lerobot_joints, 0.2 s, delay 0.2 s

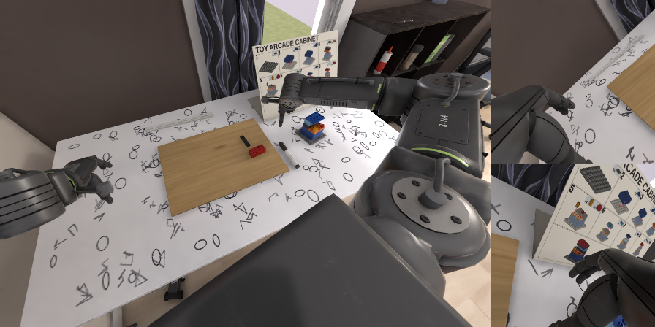R joints 82 79 -97 107 46 -68 85, 496 -455 823, 0 0 -100, 72 -70 0, 61, tips 13 2 105, 20 76 106, 5 76 106, -8 34 56, -18 33 50. L joints 109 50 -116 134 41 -65 90, 478 121 905, 17 -3 -99, -97 17 -17, 81, tips 12 8 104, 20 -86 105, 5 -87 105, -9 -34 55, -18 -33 50. Torso joints 628. Base. Head -33 55. Camera 114 -41 1288, 48 -32 -82, -55 -84 0
{"right_j1.pos": 82.3, "right_j2.pos": 79.3, "right_j3.pos": -97.4, "right_j4.pos": 107.2, "right_j5.pos": 46.1, "right_j6.pos": -68.5, "right_j7.pos": 84.7, "right_grip.pos": 76, "right_thumb_x.pos": 12.8, "right_thumb_y.pos": 2.0, "right_thumb_z.pos": 104.7, "right_index_x.pos": 19.9, "right_index_y.pos": 76.0, "right_index_z.pos": 105.7, "right_middle_x.pos": 5.1, "right_middle_y.pos": 76.2, "right_middle_z.pos": 105.6, "right_ring_x.pos": -8.1, "right_ring_y.pos": 33.7, "right_ring_z.pos": 55.7, "right_little_x.pos": -17.9, "right_little_y.pos": 32.8, "right_little_z.pos": 50.1, "left_j1.pos": 108.8, "left_j2.pos": 49.7, "left_j3.pos": -116.3, "left_j4.pos": 133.5, "left_j5.pos": 41.0, "left_j6.pos": -65.0, "left_j7.pos": 90.1, "left_grip.pos": 100, "left_thumb_x.pos": 12.5, "left_thumb_y.pos": 7.7, "left_thumb_z.pos": 104.1, "left_index_x.pos": 20.2, "left_index_y.pos": -86.2, "left_index_z.pos": 105.3, "left_middle_x.pos": 5.1, "left_middle_y.pos": -86.6, "left_middle_z.pos": 105.5, "left_ring_x.pos": -8.6, "left_ring_y.pos": -33.8, "left_ring_z.pos": 55.3, "left_little_x.pos": -18.2, "left_little_y.pos": -33.2, "left_little_z.pos": 50.0, "t1.pos": 628.0, "forward.pos": 0.0, "left.pos": 0.0, "turn_left.pos": 0.0, "pan.pos": -33.1, "tilt.pos": 54.6}

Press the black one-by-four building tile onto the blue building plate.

{"right_j1.pos": 92.0, "right_j2.pos": 66.7, "right_j3.pos": -109.2, "right_j4.pos": 103.9, "right_j5.pos": 50.6, "right_j6.pos": -82.6, "right_j7.pos": 108.9, "right_grip.pos": 76, "right_thumb_x.pos": 12.9, "right_thumb_y.pos": 2.6, "right_thumb_z.pos": 104.6, "right_index_x.pos": 19.9, "right_index_y.pos": 76.2, "right_index_z.pos": 105.6, "right_middle_x.pos": 5.0, "right_middle_y.pos": 76.4, "right_middle_z.pos": 105.7, "right_ring_x.pos": -8.1, "right_ring_y.pos": 33.8, "right_ring_z.pos": 54.9, "right_little_x.pos": -17.8, "right_little_y.pos": 32.8, "right_little_z.pos": 50.2, "left_j1.pos": 108.8, "left_j2.pos": 49.8, "left_j3.pos": -116.0, "left_j4.pos": 133.6, "left_j5.pos": 41.3, "left_j6.pos": -65.0, "left_j7.pos": 89.8, "left_grip.pos": 100, "left_thumb_x.pos": 12.5, "left_thumb_y.pos": 7.9, "left_thumb_z.pos": 104.5, "left_index_x.pos": 20.1, "left_index_y.pos": -85.4, "left_index_z.pos": 105.5, "left_middle_x.pos": 5.1, "left_middle_y.pos": -87.0, "left_middle_z.pos": 105.4, "left_ring_x.pos": -8.6, "left_ring_y.pos": -34.0, "left_ring_z.pos": 55.1, "left_little_x.pos": -18.1, "left_little_y.pos": -33.2, "left_little_z.pos": 50.1, "t1.pos": 626.0, "forward.pos": -0.1, "left.pos": 0.0, "turn_left.pos": 0.0, "pan.pos": -33.1, "tilt.pos": 54.6}
